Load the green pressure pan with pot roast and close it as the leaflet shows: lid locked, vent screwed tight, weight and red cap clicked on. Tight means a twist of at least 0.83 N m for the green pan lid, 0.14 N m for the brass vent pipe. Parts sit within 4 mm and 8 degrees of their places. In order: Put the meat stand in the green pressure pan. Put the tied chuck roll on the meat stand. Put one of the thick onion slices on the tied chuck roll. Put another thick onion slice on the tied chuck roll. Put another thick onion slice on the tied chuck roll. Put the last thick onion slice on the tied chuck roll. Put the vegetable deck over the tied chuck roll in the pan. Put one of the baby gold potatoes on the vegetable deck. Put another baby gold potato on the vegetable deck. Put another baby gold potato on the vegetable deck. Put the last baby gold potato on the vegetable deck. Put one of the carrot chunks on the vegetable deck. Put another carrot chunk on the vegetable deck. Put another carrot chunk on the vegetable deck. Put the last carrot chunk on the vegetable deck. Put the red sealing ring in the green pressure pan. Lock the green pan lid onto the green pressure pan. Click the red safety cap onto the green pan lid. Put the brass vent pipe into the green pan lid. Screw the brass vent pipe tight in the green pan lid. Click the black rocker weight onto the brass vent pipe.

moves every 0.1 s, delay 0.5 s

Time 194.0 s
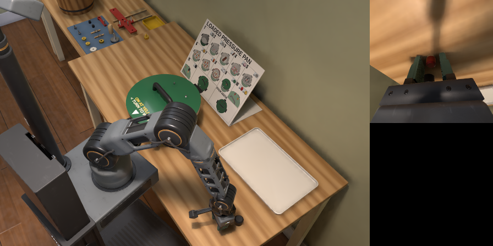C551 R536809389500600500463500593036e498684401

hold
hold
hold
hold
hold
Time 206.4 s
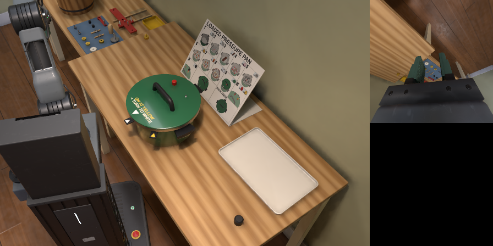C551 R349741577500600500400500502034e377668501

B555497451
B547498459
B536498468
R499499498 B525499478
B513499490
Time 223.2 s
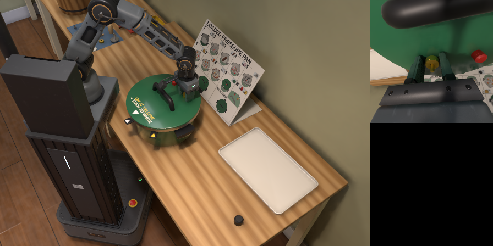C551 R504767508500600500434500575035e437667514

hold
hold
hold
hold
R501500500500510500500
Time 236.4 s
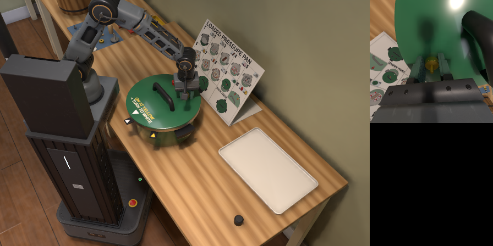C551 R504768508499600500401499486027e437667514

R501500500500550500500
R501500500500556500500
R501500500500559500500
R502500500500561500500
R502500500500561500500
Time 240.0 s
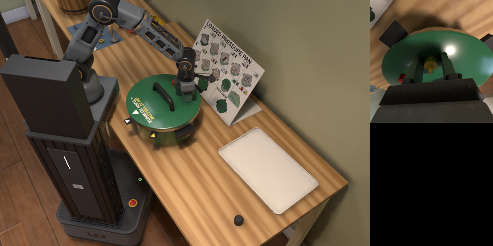C551 R504768508500600500516500401042e437667514

R500453499
R502451493500501501500
R503459483500503501500
R507476468500506500500
R509492456500509500500
R508510459500508501500
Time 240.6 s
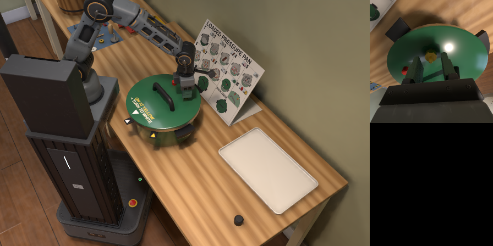C551 R504759508500600500516500401042e432664515

R505523470500505500500
R502524485500503500500
R501518495
R500510499
hold
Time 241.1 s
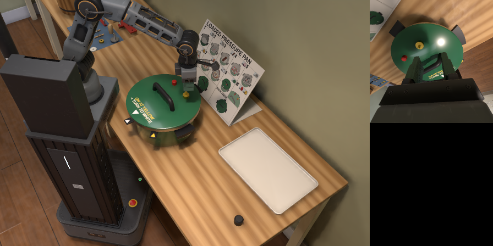C551 R506742495500600500507500400042e429663512

hold
hold
hold
B495500503
B487500509
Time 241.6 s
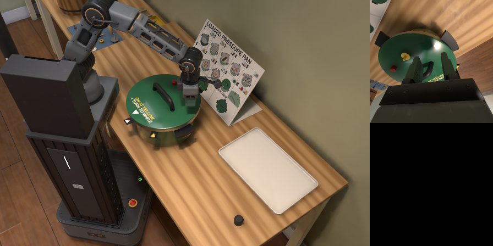C551 R508752487500600501502501400042e434666508

B477500516
B468499523
R500500500 B460499530
B453498534
R500500500 B446498538
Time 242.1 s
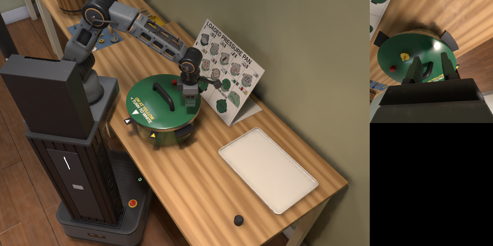C551 R508752486500600500503500400042e434666507

B441498541
B436497544
B431497549
R500500499 B431497548
B430497548
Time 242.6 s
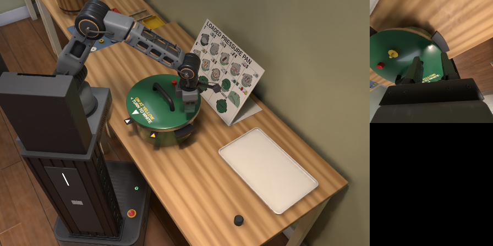C551 R506752478500600500513500401042e431666493

B430497549
B432497548
B437497545
B441497542
B447498536
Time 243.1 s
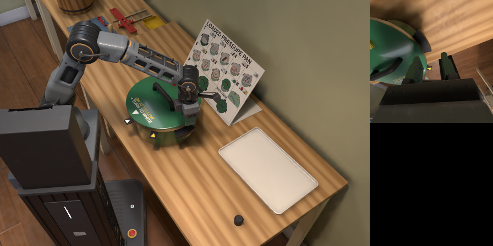C551 R506752462500600500530500405042e430666465

B453498531
B461499526
R500500501 B469499521
B479499514
B488499508
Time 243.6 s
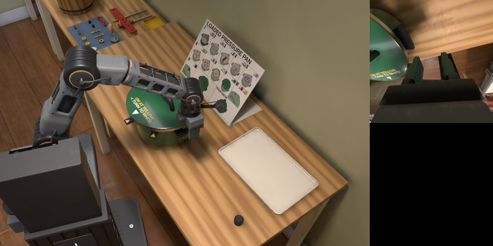C551 R509752448500600500546500411042e433666436

hold
hold
R500500500
hold
hold
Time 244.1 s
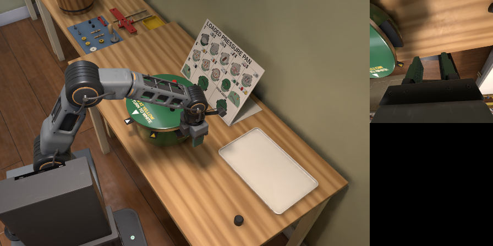C551 R511752440500600500553500415042e437666421

hold
R501490499 B500500500
R503480497500500500508
R511475487500499500500
R521479475500497500500
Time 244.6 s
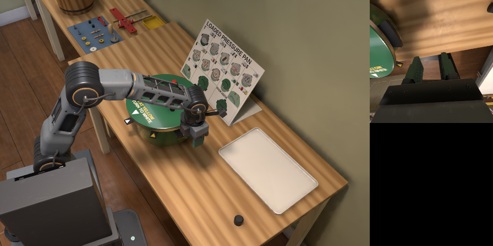C551 R511752440500600500553500415042e437666420

R532488462500496500500
R537499455500496500500
R538514454500496500500
R536527458500496500500
R531539464499496499500
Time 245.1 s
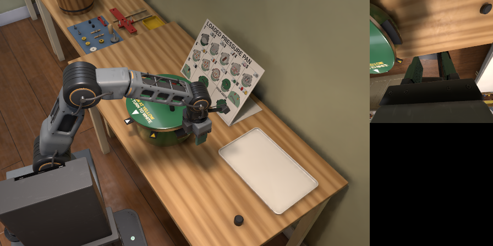C551 R515743436500600500554500416048e436665419

R528548468499497499500
R526552471500497499500
R526552472500497499500
R526552471499497499500
R525552472499497499500
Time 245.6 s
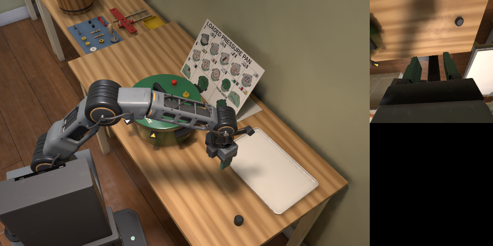C551 R534749413499600501560501420050e451674412

R521553475500498499500
R516551480500498499500
R509541489
R504531497
R501519501
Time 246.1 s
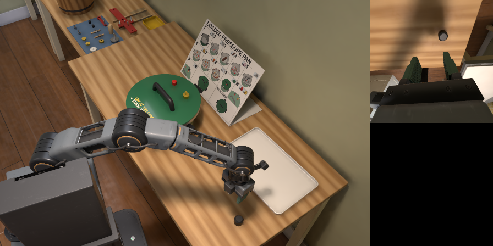C551 R548776397500600500565500424050e467695405

R500511501500500500500
R500505500
hold
hold
hold
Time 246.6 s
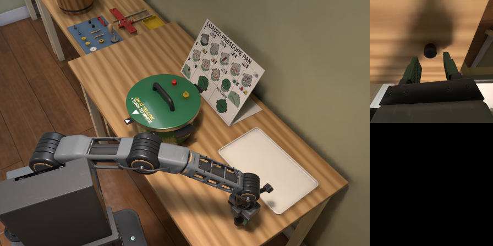C551 R554798390500600500567500425050e475716400

hold
R499509501
R498518501
R498521501
R498517500500500500460
R499510500500500500460
R500505500500500500460
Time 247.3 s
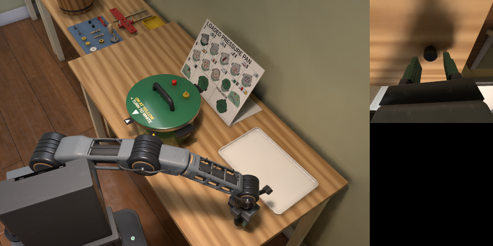C551 R554800390500600500567500425050e476718400

hold
R500500500500500500460
R500499500500500500466
hold
hold
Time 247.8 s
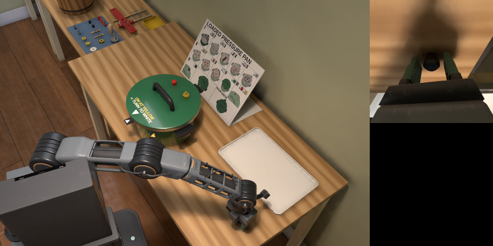C551 R553808390500600500567500425050e476723400

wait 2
R500490500
R499478500
R500461499
R500449499
R500441500
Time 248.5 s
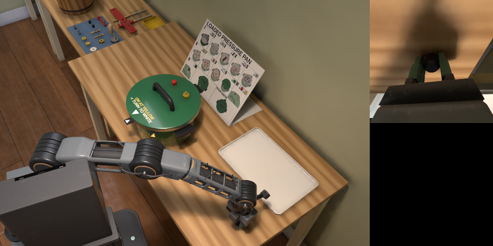C551 R553809390500600500567500425033e477723400

R499439501
R498439503
R497439507
R493442516500499500500
R489447526500498500500
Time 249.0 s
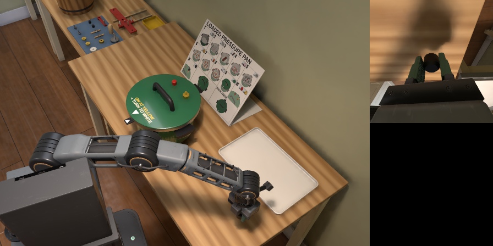C551 R553790390500600500567500425033e474713400

R484457537500497501500
R480467546500496501500
R478479553500495500500
R477488556500495500500
R477495557500495500500
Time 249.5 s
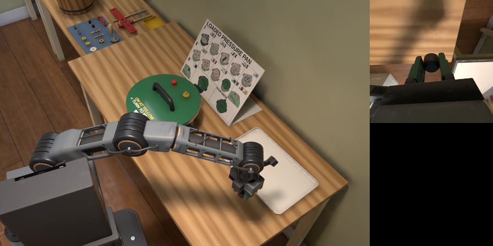C551 R551758395501600500567499426033e468697403

R476498558500495500500
R476500558501495500500
R477501558501495501500
R477501557500495501500
R477500557500495500500
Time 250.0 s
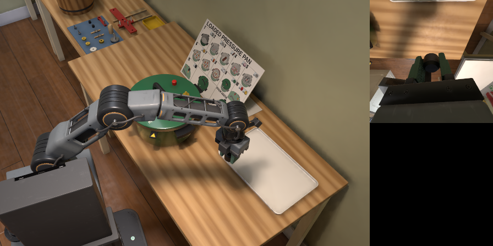C551 R540745421500600499573499432033e457681414

R477500556501496500500
R477502556501496500500
R477504556500495500500
R477504557500495500500
R478504557500495500500
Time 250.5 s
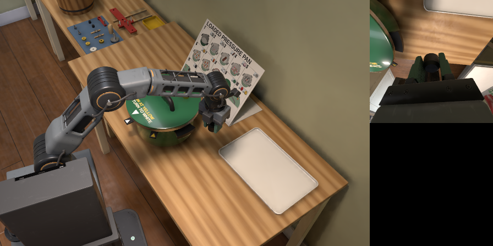C551 R527746453500600499579499439033e449675426

R478505557501495500500
R478507554501495500500
R480508547500496500500
R486512533500497500500
R492515518
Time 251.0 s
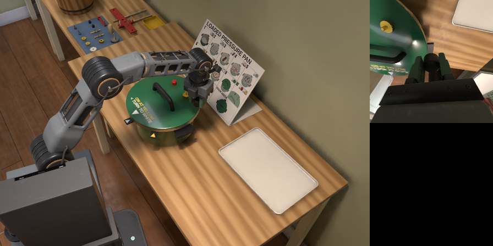C551 R514747483501600499584499446033e445676438

R497512506
R499508501
R500504500
hold
hold
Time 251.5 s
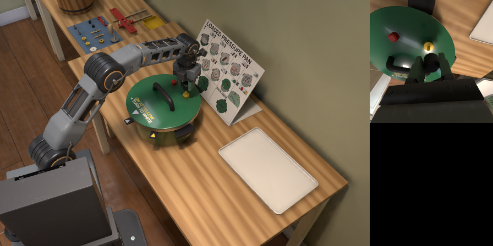C551 R504752507500600499588499452033e443683450

hold
R500500500
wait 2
R500503500
R500506501
R500507501
R500507501
